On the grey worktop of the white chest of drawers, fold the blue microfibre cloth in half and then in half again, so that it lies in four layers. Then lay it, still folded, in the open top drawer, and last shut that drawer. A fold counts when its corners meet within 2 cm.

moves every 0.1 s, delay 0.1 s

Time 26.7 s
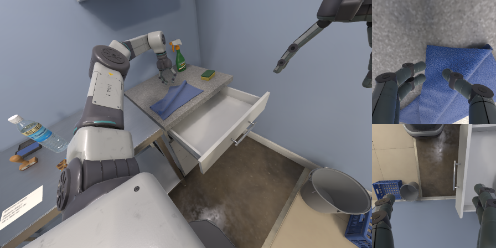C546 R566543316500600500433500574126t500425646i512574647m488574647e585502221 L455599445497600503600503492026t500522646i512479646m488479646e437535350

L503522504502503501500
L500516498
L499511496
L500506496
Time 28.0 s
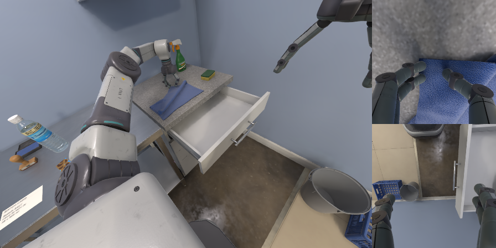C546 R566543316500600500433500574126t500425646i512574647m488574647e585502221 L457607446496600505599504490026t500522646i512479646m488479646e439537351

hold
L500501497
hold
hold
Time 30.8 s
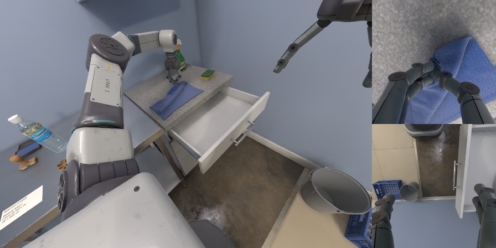C546 R566542316500600500433500574126t500425646i512574647m488574647e585502221 L467593437485599508597516485000t500506646i512492648m488492647e438521345

L516484485501514509500
L516485485500515510500
L517488485500515510500
L520496486499515509500
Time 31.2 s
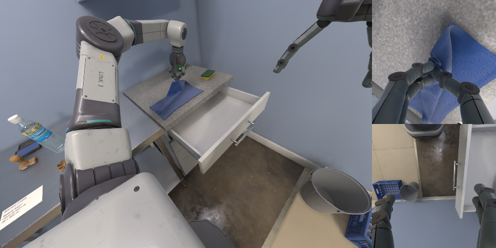C546 R566543316500600500433500574126t500425646i512574647m488574647e585502221 L473586431473595513589530465000t500505646i512492648m488492647e442513342

L523504487499515510500
L526512488499515511500
L526516489499513509500e519509506
L525519491500511507500e512516509
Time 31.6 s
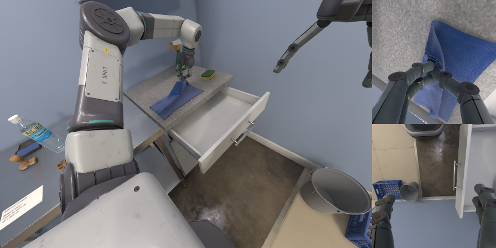C546 R566543316500600500433500574126t500425646i512574647m488574647e585502221 L483588426462590520573542446000t500505646i512492648m488492647e450512342

L522520493501508505500e510516508
L518520496503505501500e507513507
L514519498504503498500e503510505
L513520499504502497500e501513506
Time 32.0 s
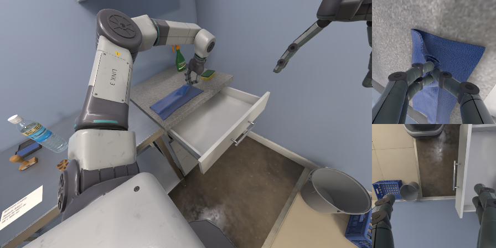C546 R566543316500600500433500574126t500425646i512574647m488574647e585502221 L492597425460588526565547440000t500505645i512492648m488492647e454516345

L512518499504501497500e500515507
L509513499503501497500
L506508499502501498500
L503503499
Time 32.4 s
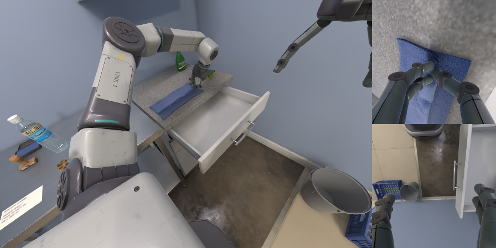C546 R566542316500600500433500574126t500425646i512574647m488574647e585502221 L497604425464588531565547441000t500505645i512492648m488492647e454519346

hold
L500500498
hold
hold
L499498499496500495500i500525487
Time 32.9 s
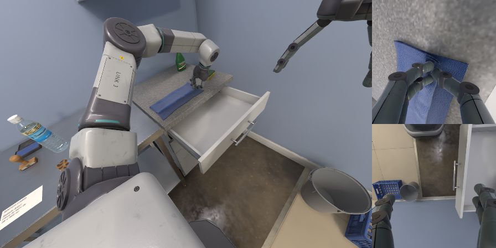C546 R566542316500600500433500574126t500425646i512574647m488574647e585502221 L497604425464588531565547441000t500505645i512492648m488492647e454519346

L499497500492500490500t500482488i500517490m500514492
L497496501490499488500t500501497i500500497m500499498
L496495501489500488500t500517500i500487499m500487500
L494493501489500487500t500519501i500485500m500484501
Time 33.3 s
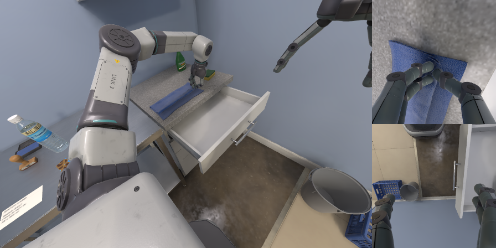C546 R566542316500600500433500574126t500425646i512574647m488574647e585502221 L497603426479596518572527436003t500509644i512489646m488489646e447523347

L492492502489500487500t500517501i500486500m500485501
L490493504489500488500t500507500i500493500m500493500
L489496504489500488500i500498500m500498500
L490500504489500487500m500501500
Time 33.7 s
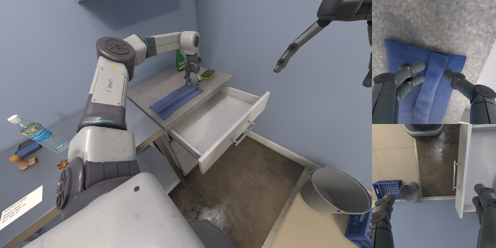C546 R566542316500600500433500574126t500425646i512574647m488574647e585502221 L493600427498600501575502433031t500525645i512477646m488476647e441529349

L490504503489500488500
L491507501489500488500
L494507498491500489500
L499505495495500493500
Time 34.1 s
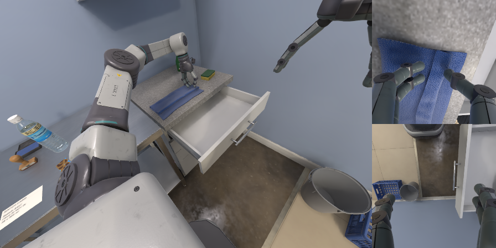C546 R566542316500600500433500574126t500425646i512574647m488574647e585502221 L490602428516598485573478435031t500525645i512477646m488477647e441537351

L504503493
L508501490
L510500487
L511500485
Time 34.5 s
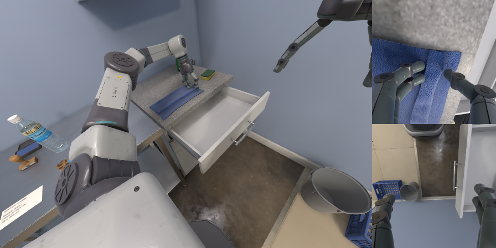C546 R566542316500600500433500574126t500425646i512574647m488574647e585502221 L493603425518597484572476435031t500525645i512477646m488477647e439537350

L512500484
L514500482
L515499481
L515498481
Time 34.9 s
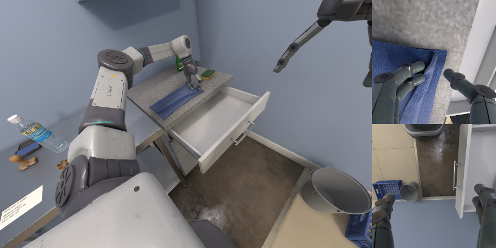C546 R566542316500600500433500574126t500425646i512574647m488574647e585502221 L499603418518597484572476435031t500525645i512477646m488477647e436534349

L515497482
L515498483
L514498484
L512498485e499504501
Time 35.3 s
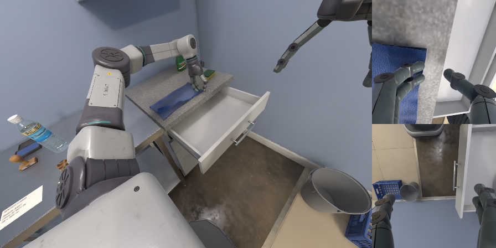C546 R566542316500600500433500574126t500425646i512574647m488574647e585502221 L506602412518597484572476435031t500525645i512477646m488477647e435532349

L509496488499499500500e500504501
L505493492499496501500e502499500
L502487496500493502500
L501483497500488504500
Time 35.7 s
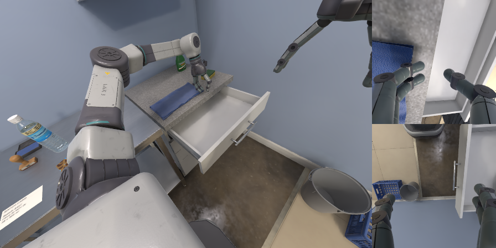C546 R566542316500600500433500574126t500425646i512574647m488574647e585502221 L508599409517597485576477440031t500525645i512477646m488477647e435531348

L500480498500484505500
L497485502500483505500
L494492506500483504500
L492497509500483504500
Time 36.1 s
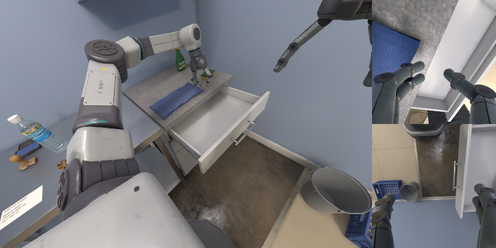C546 R566542316500600500433500574126t500425646i512574647m488574647e585502221 L507593410514598488590483461031t500525645i512477646m488477647e436527347

L491499510501482504500
L492499509501482504500
L492499509501483504500
L491499509500483503500
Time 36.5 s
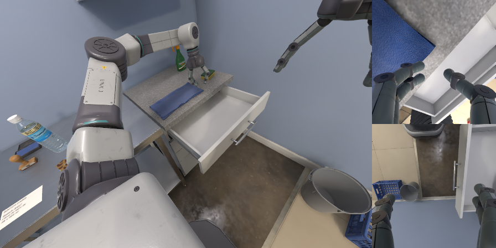C546 R566542316500600500433500574126t500425646i512574647m488574647e585502221 L504592415511599492598488486031t500525645i512477646m488477647e437526347

L491499510500482503500
L491500510501483504500
L492499509501483504500
L492499509500482504500
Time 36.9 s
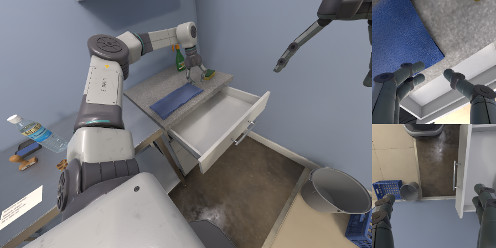C546 R566542316500600500433500574126t500425646i512574647m488574647e585502221 L500592421507600495599494514031t500525645i512477646m488477647e440525347

L492499509500483503500
L491499510501483503500
L491500509501483504500
L492500509501482504500
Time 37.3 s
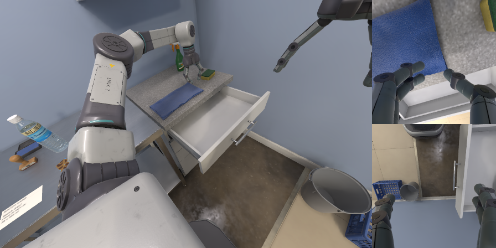C546 R566542316500600500433500574126t500425646i512574647m488574647e585502221 L496592426503600496592499539031t500525645i512477646m488477647e443525348

L492499509500482504500
L491499509500483504500
L492499509501483503500
L493500507501487503500
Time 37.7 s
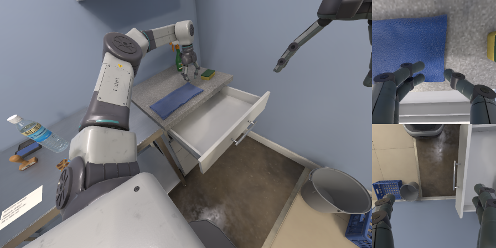C546 R566542316500600500433500574126t500425646i512574647m488574647e585502221 L492592431498600497578503562031t500525645i512477646m488477647e448527349

L496499504500491502500
L498500501500495501500
hold
L499500497
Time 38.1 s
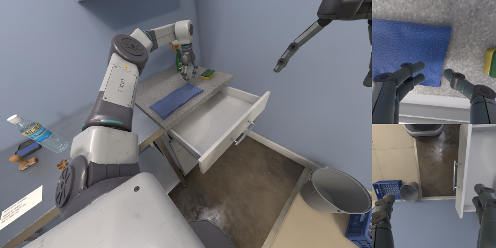C546 R566542316500600500433500574126t500425646i512574647m488574647e585502221 L491591433497600497573505569031t500525645i512477646m488477647e451528349

hold
hold
hold
Le508498499
Le510494498
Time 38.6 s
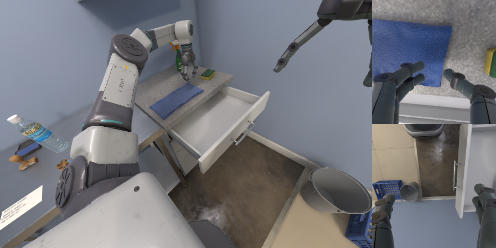C546 R566542316500600500433500574126t500425646i512574647m488574647e585501221 L491592432497600497573505569031t500525645i512477646m488477647e451527349

Le511494498
Le511497499
Le511497499
Le511497498
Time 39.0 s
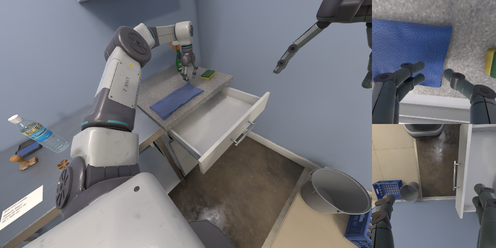C546 R566543316500600500433500574126t500425646i512574647m488574647e585502221 L491592433497600497573505569031t500525645i512477646m488477647e455522347

Le511498498
Le513499499
Le514498498
Le515499497
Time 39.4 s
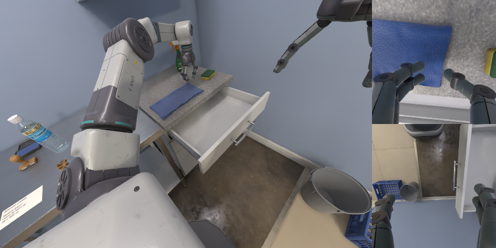C546 R566542316500600500433500574126t500425646i512574647m488574647e585502221 L491592433497600497573505569031t500525645i512477646m488477647e461518345

hold
hold
hold
hold
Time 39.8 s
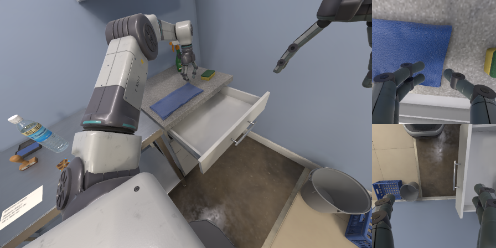C546 R566543316500600500433500574126t500425646i512574647m488574647e585502221 L491592433497600497573504569031t500525645i512477646m488477647e463517344

hold
L498510495
L497519493e492508505
L497523494e489511505
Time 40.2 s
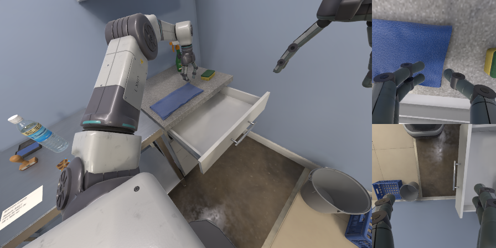C546 R566543316500600500433500574126t500425646i512574647m488574647e585502221 L491595432497600497573505568031t500525645i512477646m488477647e462517344

L498521495e490513506
L499520496e491515506
L500517497e493516507
L500513498e495515506
